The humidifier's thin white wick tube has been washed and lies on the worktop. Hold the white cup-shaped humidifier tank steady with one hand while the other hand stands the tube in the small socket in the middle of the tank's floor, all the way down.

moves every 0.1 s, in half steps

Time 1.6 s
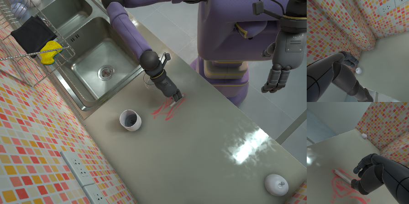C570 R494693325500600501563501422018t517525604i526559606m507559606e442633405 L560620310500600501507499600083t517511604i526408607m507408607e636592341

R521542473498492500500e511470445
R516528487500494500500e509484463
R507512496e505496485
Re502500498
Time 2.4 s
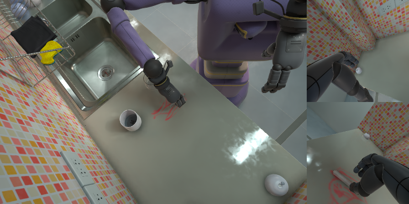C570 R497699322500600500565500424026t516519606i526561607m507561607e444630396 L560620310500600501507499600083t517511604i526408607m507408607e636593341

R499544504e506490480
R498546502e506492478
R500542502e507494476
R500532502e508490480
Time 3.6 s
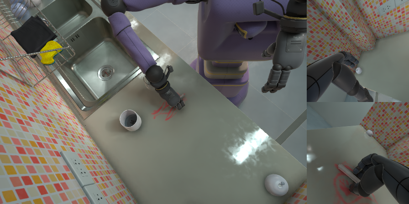C570 R497708322500600500565501424024t516518606i526557606m507557606e446626390 L560620310500600501507499600083t517511604i526408607m507408607e636593341

Ri500495500m500495500
Rt501507500
Rt501502500i500495500m500495500
Ri500495500m500495500
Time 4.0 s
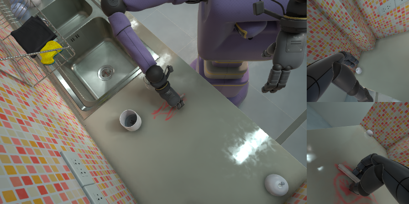C570 R497708322499600501565501424018t516518606i526552606m507552606e446626390 L560620310500600501507499600083t517511604i526408607m507408607e636593341

hold
Ri500495500m500495500
Ri500495500m500495500
hold
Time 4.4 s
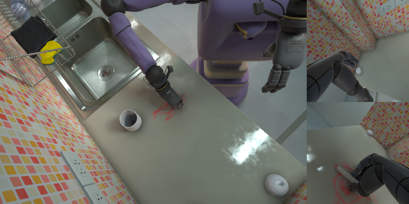C570 R497708321499600500565501424013t516517606i526546606m507546606e446626390 L560620310500600501507499600083t517511604i526408607m507408607e636593341

Rt501508499i500499499m500500499
Rt501513498i500497498m500499499
Rt501514498i500497498m500499499
hold
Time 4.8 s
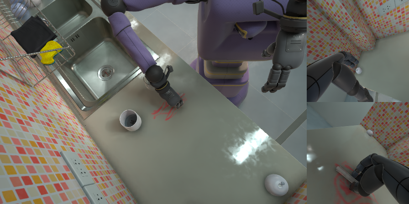C570 R496709322499600501565501424009t516519606i526544605m507544605e446626390 L560620311500600501507499600083t517511604i526408607m507408607e636593341

hold
R501514504i500497499
hold
Rm500499500 Lt500499500i500501500m500501500
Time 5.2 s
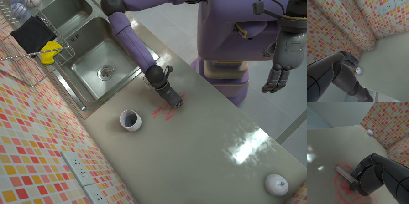C570 R496709322499600501565501424009t516520606i526544605m507544605e446626390 L560620310500600501507499600083t517511604i526408607m507408607e636593341

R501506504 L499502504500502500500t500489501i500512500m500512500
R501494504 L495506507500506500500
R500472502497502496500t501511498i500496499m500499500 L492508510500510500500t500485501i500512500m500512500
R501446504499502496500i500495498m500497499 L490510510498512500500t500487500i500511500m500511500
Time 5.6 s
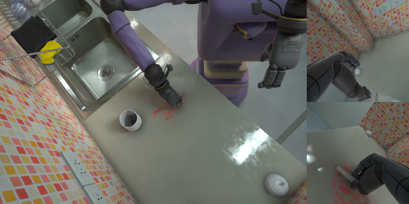C570 R496705322501600500565500424006t517523606i526545606m507545606e445627392 L558621311501600501512499599061t517498606i526421607m507421607e636593340

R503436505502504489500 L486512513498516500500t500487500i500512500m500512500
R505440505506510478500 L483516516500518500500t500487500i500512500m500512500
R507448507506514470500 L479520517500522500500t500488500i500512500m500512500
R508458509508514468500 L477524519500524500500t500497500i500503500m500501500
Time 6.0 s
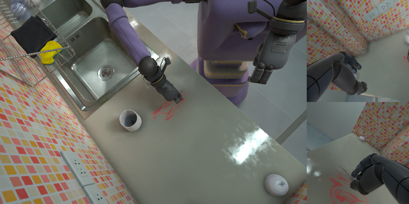C570 R498692323518598504558493419006t517523606i526545606m507545606e443629400 L554625314501600500527500596032t517483606i526435607m507435607e635595339

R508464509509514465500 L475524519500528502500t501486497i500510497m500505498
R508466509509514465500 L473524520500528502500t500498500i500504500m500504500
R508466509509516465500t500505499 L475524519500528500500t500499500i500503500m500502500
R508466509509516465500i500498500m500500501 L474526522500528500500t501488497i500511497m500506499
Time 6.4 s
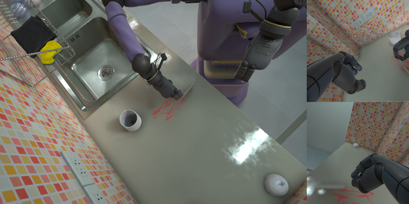C570 R500685325543590507546485412000t517531604i526541605m507541605e442634406 L548630318500600500546500589025t517479605i526439606m507439606e634600337

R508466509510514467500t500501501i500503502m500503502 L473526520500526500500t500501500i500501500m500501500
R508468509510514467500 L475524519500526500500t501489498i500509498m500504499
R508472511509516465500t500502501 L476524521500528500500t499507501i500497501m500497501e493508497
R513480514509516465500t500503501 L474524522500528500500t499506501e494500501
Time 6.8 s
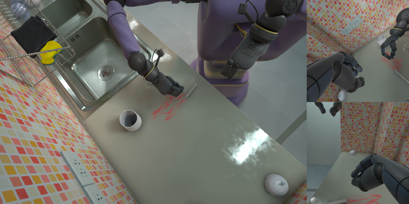C570 R502678326565576506531482407000t517532605i526544606m507544606e441638412 L542636322501600500563499577016t517474604i526442606m507442606e632603335

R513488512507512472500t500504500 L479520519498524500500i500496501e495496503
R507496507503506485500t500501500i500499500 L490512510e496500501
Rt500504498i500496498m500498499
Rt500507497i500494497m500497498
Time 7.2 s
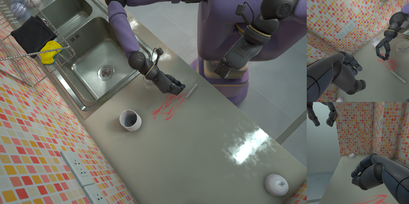C570 R503676327572569505525481405000t517534605i526544606m507544606e441641415 L540638324500600500569500572024t516480605i526440606m507440606e631603336

Rm500497499 L503500504500500500500
R503502504499498504500t500504499i500498499m500501500
R507506505496494511500t500495500i500507500m500508501 L502500502
R511510506493488518500t500487501i500516501m500515501
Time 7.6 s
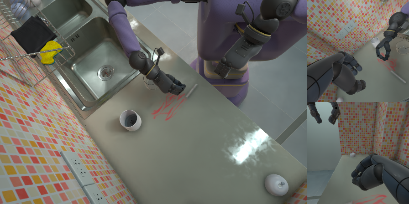C570 R504677328568573506529481406000t517533605i526547606m507547606e441640414 L540638324501600500569500572024t516480605i526440606m507440606e631603336

R513512505492484520500t500485501i500517501m500517501
R514514507491484524500i500512500m500512500
R514516507489484527500
R514516507489482527500t500497500
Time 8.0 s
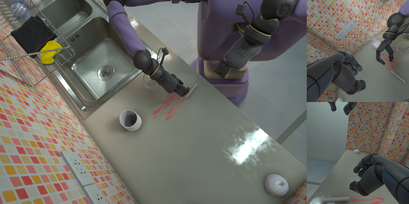C570 R506681329553584508544481412025t517520606i526561607m507561607e441637411 L540638324501600500569500572024t516480605i526440606m507440606e631603336

R516516509491480528500
R516518509491482528500
R516518509489482527500
R516518509489482527500
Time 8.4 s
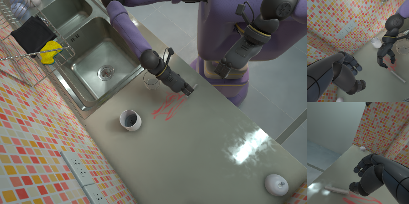C570 R509685330533594508559486421026t517519606i526561606m507561606e442632406 L540638324501600500569500572024t516480605i526440606m507440606e631603336

R516516509489482527500
R516518509489482527500
R517522511491482526500
R516526509491484524500
